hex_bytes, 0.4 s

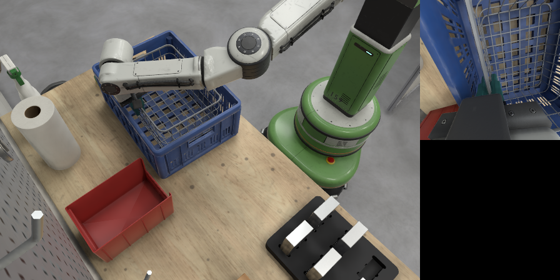R -218 847 649, 7 100 5, 81 -8 58, 8. Camera 971, 0 84 53, 100 0 0

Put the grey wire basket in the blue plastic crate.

7FD7FF847800800800FED
